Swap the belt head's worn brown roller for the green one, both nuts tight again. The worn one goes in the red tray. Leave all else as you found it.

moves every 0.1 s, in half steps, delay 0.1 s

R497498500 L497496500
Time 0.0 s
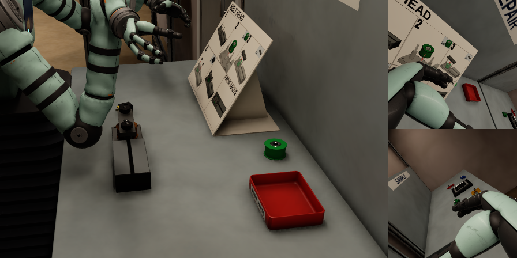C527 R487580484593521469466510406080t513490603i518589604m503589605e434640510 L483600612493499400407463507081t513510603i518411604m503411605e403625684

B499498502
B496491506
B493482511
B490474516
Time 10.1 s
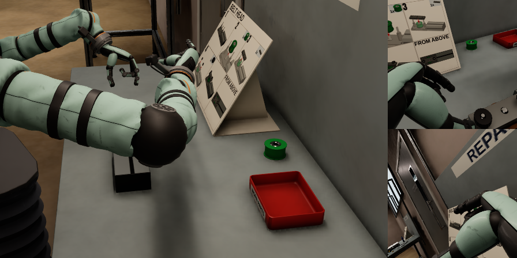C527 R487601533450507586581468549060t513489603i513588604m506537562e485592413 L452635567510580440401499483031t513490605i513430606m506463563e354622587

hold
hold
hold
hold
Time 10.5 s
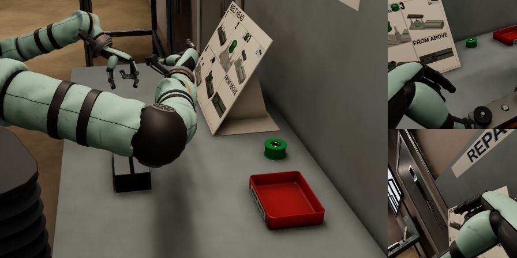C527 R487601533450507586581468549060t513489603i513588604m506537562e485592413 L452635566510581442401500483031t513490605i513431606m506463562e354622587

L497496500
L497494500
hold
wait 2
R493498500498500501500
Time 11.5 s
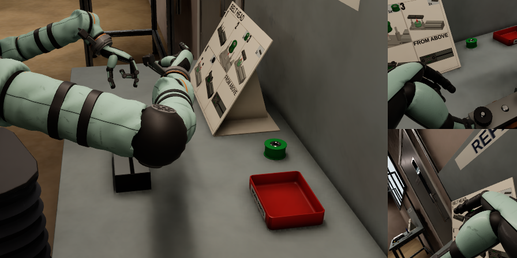C527 R482603534444511582578473557060t513489603i513588604m506537562e485592414 L452635566510581442401500483031t513491605i513431606m506463562e354622587

R424542503465474503500e496522508
R420550498460476502500e495524511
R427554491453482497500e495524511
R440556484448490493500e494526509
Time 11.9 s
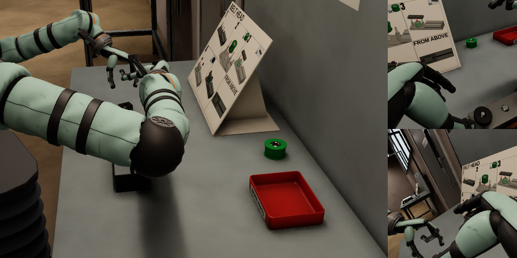C527 R465614534430530565566492575060t513489603i513588604m506537562e484598415 L452635566510581442401499483031t513491605i513431606m506463562e354622587

R462556481449500490500e494526512
R484550477451512486500e491528511
R507542473454524481500e490530510
R528530470462534478500e489530508
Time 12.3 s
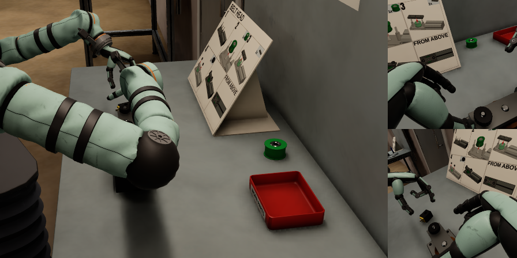C527 R460627529437558551570514570060t513489603i513588604m506537562e482604417 L452635566510581442401500483031t513491605i513431606m506463562e354622587

R542514470470540475500e489530508
R552500470480544475500e489526508
R554490469487546475500e490524507
R551484471492544479500e491522509
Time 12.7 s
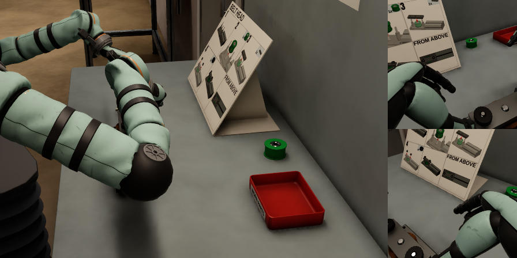C527 R471631523465576554590512542060t513489603i513588604m506537562e479611417 L452635566510581442401499483031t513491605i513431606m506463562e354622587

R543480474497536482500e490518507
R531482478500528486500e493514505
R517488486499518491500e496508505
R507494493499508496500
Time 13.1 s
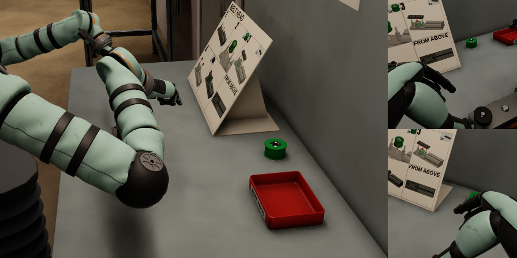C527 R480627518488580558598501519060t513489603i513588604m506537562e478614418 L452635566510581442401499483031t513491605i513431606m506463562e354622587

hold
hold
hold
R478504504t500503501i500496501
R455514510t500509501i500490501
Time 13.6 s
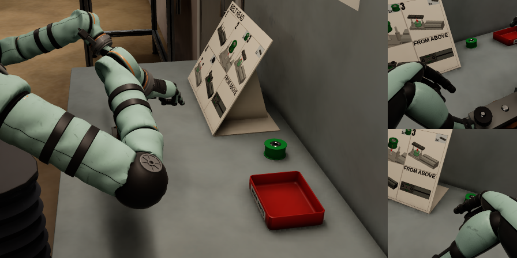C527 R481627517490580558599500517060t513489603i513588604m506537562e477615418 L452635566510581442401499483031t513491605i513431606m506463562e354622587

R430524516t500511501i500488501
R415530519t500512500i500491499
R423526516t500511500i500492499
R444518511t500505500i500497500
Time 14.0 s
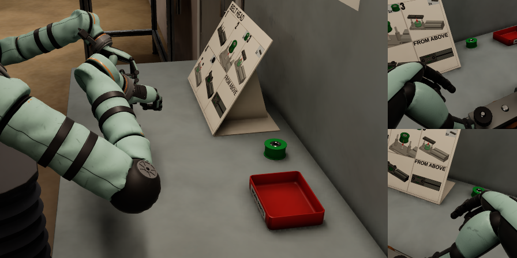C527 R467632521490580559599500517043t513500605i513575606m506537562e473623425 L452635566510581442401499483031t513491605i513431606m506463562e354622587

R469508505t501522498i501479498m500500498
Rt500502500i500498500m499500500
Rt501519498i501482497m500500499
Rt499494500i499509500m500500501
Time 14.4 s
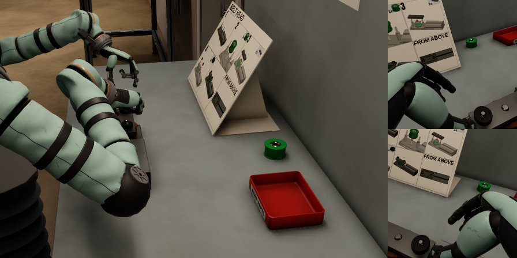C527 R460635522490581559599500517021t513515604i514561605m505537561e469628429 L452635567510581442401500483031t513491605i513431606m506463562e354622587

hold
R499496498499500498500i499511501
R497498500t500499500i500501500 L498498497t500498500i500501500
R497512502i500497500e504496499 L500508483t500497500i500502500
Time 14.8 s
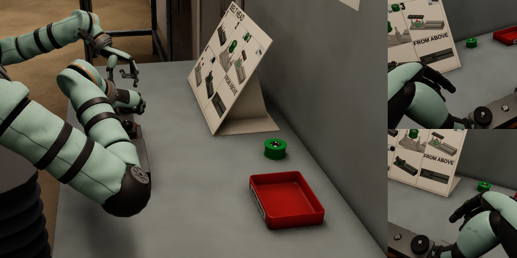C527 R460635522491581558599500517028t512511604i513568605m505537562e469628430 L452635566510581442401500483031t513491605i513431606m506463562e354622587

R496528505500498500500t500503500i500498500 L500522466t501484498i501515498m500500499
R497538510t500503500i500498500 L503536453t500497500i500503500m500500501
R495544513t501515498i501486498m500500499 L504542448502498499500t500491499i500508499m499500500
R493540517t500502500i500497500m499500500 L503540453t499504500i499496500m500500501
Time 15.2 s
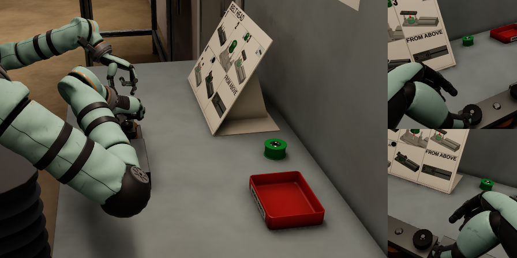C527 R459641524490581558598499517025t513513604i513566605m505537562e469628429 L453640560510581442401499483017t513481604i514440605m506463562e354626584

R493530517t501512498i501488498m500500499 L502534464t499501500i499500500
R487514507t500496501i500504501m500500501 L491520474
R477502495t500496501e494506502 L480504485
R475498523i499506501e493504532 L475498523
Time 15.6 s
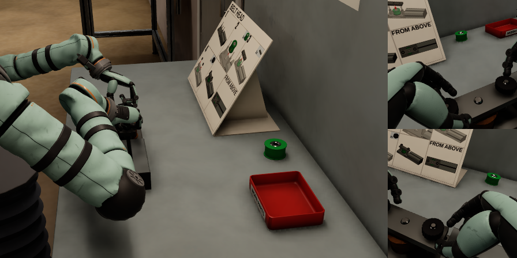C527 R458648527490581558598500518011t513523603i514557604m505537562e466631431 L453648552510581442402500482020t513483604i513438605m506463562e354631580

R479500564e489504567 L479500564e479490512
R504498564i500499500 L506500567
R531494537498498501500i501494500 L534496540i499509499
R540494481 L539494482i500503500
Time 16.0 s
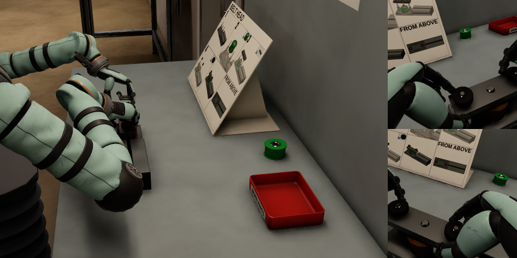C527 R456649536490581558598500517021t513517605i512564605m505537563e465631440 L451648561510581442402500482022t512483604i513436606m506463562e351629581

R528498429i500499500e522486425 L525498428
R495496427e507500441 L492494427i500499500
R467494457t495508499e487516482 L465492454t505494501
R458498518e480520537 L461496518
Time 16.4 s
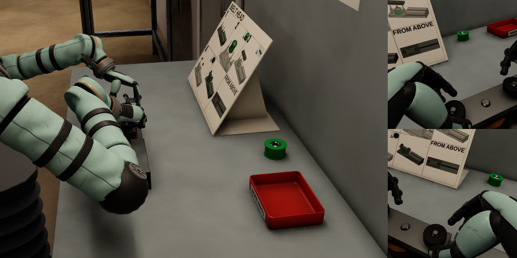C527 R459648528490581558598500518023t514513605i513562605m505537563e468629430 L454648553510581442402500482023t511486604i512438605m506463562e356631579

R470500571t499501500e482510574 L472502571t501499500
R503498569e499492557 L504502571
R532496538e517478517 L534496540i499508500
R540494476e524480465 L538494478i500503500
